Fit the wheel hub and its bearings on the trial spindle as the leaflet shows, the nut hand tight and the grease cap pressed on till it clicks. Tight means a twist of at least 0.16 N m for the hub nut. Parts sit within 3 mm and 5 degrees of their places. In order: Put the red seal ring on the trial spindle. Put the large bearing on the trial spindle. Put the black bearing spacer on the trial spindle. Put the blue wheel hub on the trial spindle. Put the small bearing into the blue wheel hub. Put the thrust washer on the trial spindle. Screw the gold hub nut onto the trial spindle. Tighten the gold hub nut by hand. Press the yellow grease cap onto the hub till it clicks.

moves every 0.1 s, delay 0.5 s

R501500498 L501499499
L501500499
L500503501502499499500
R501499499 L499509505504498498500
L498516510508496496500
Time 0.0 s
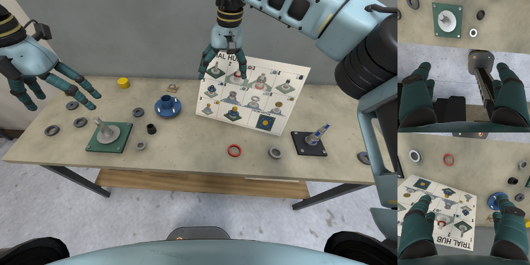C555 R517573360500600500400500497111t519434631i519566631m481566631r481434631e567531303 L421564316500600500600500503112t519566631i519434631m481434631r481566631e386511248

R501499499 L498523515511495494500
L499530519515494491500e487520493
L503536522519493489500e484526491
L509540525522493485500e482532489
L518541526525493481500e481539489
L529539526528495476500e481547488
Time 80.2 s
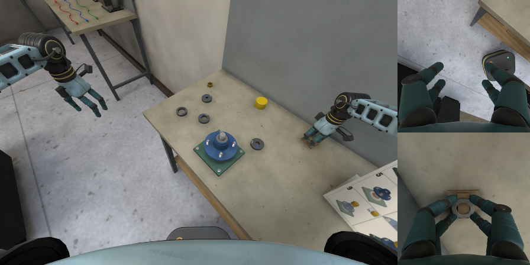C555 R626649347500600499411499454020t519482630i519518631m481519631r481480631e612561279 L398608352500600500595500469071t519544631i519457631m481456631r481544631e387546276

R459466493e510480488
R447468492500500500500
R439471491
R434474491
R433475491
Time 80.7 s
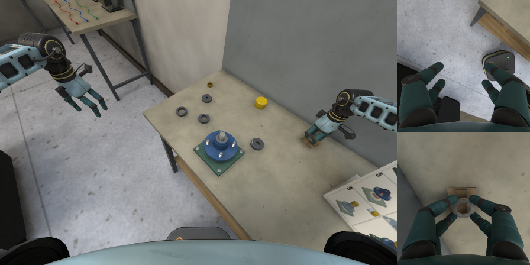C555 R624644347500600500411500454019t519482630i519518631m481519631r481480631e614558277 L398608352500600500595500469071t519544631i519457631m481456631r481544631e387546276

R432476491
R431477490
R431478490
R431479490e486491519
R431479490e483491524
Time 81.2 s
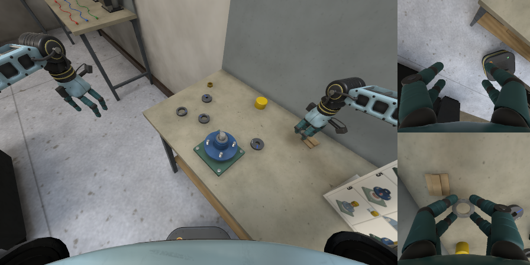C555 R605632345501600500411501455019t519482630i519517631m481519631r481480631e618551273 L398608352500600500595500469071t519544631i519457631m481456631r481544631e387546276

R431479490e479490527
R431480490e477492528
R431481490e473490529
R431481490e470492530
R431483490e467493530
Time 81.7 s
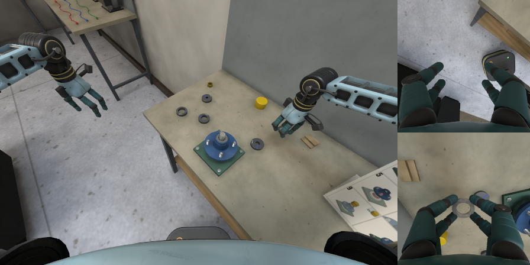C555 R578623341501600500411501455019t519482630i519517631m481519631r481480631e616549276 L398608352500600500595500469071t519544631i519457631m481456631r481544631e387546276

R431483490e463492530
R434486490
R441491491
R451496492
R466504494
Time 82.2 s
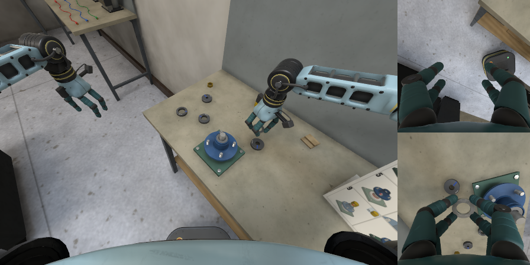C555 R551615337501600500411501455019t519482630i519517631m481519631r481480631e607545287 L398608352500600500595500469071t519544631i519457631m481456631r481544631e387546276

R479509496
R490511497
R497512498
R500509498
R501507499
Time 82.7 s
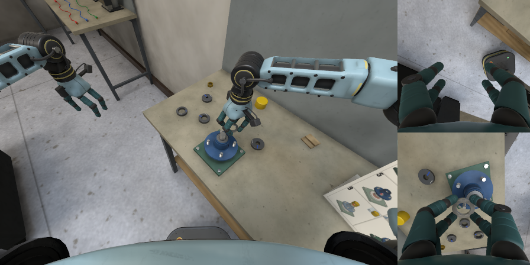C555 R527610334501600500411501455019t519482630i519517631m481519631r481480631e593542297 L398607352500600500595500469071t519544631i519457631m481456631r481544631e387545276

hold
hold
hold
Rt499506498i501488496m501488496r501514495
hold
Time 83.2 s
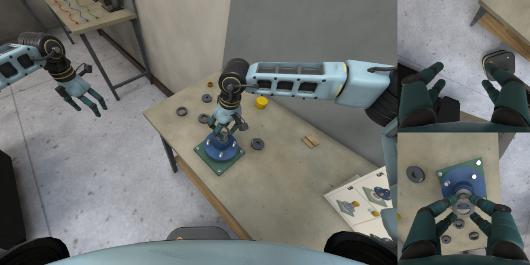C555 R521614333500600500411500454019t519482630i519517631m481519631r481480631e588544299 L398607352500600500595500469071t519544631i519457631m481456631r481544631e387545276

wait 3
R502500498
Ri501489496m501488496r501514495
Ri501489496m501488496r501514495
Ri501488496m501488496r501514495
Ri501488496m501488496r501514495
Ri501489496m501488496r501514495
Ri501489496m501488496r501514495
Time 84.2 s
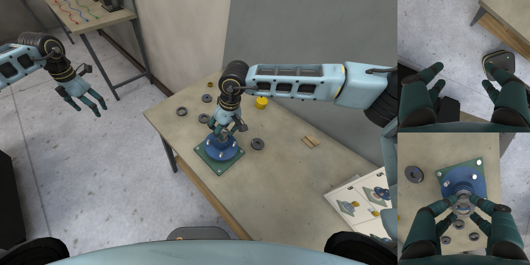C555 R521615333500600500411500454019t519482630i519517631m481519631r481480631e588545299 L398607352500600500595500469071t519544631i519457631m481456631r481544631e387545276

Ri501489496m501488496r501514495
R501501498i501488496m501488496r501514495
R502502498t499503499i501493497m501492497r501510496
R502504497i501493497m501492497r501510496
R502505498i501493497m501492497r501510496
R501506498i501492498m501491498r501510497
R501506498i501492498m501491498r501510497
R501506498i501492498m501491498r501510497
R501505499i501492497m501491497r501510497
